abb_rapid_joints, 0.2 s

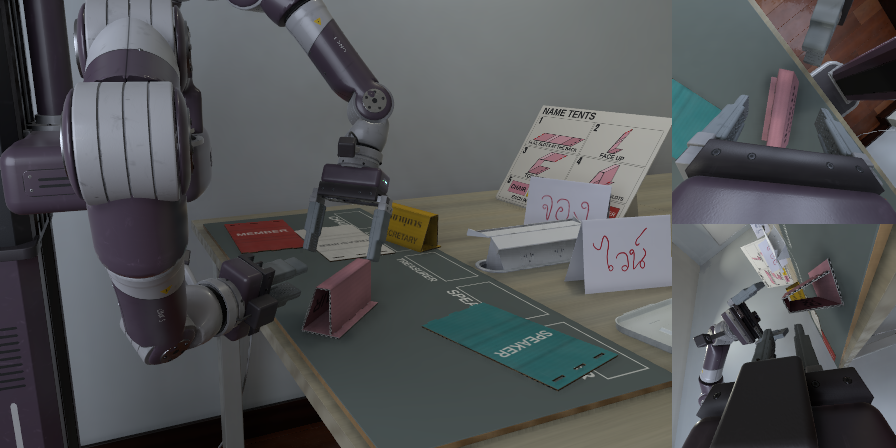R joints 95 89 14 119 -119 -63 71, 232 -216 102, 83 56 -5, -20 22 -95, 30. L joints -41 32 54 56 -143 -47 -122, 323 -170 124, -32 -31 -90, -70 71 0, 94. Torso joints 732. Base. Camera 29 -977 400, 32 91 -27, 94 -33 0
T_ROB_R: MoveAbsJ [95.1,88.9,14.2,118.9,-119.1,-63.0,71.5], vmax, fine, tool0;
T_ROB_R: g_MoveTo 29.8;
T_ROB_L: MoveAbsJ [-40.9,32.3,53.7,55.6,-143.2,-47.2,-122.1], vmax, fine, tool0;
T_ROB_L: g_MoveTo 94.0;
Set_torso [731.9];
Set_base [0.0,0.0,0.0];

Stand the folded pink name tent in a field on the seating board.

T_ROB_R: MoveAbsJ [96.0,89.2,14.7,118.5,-120.1,-62.9,68.2], vmax, fine, tool0;
T_ROB_L: MoveAbsJ [-41.0,32.6,53.8,55.4,-143.1,-47.0,-122.3], vmax, fine, tool0;
T_ROB_L: g_MoveTo 84.0;
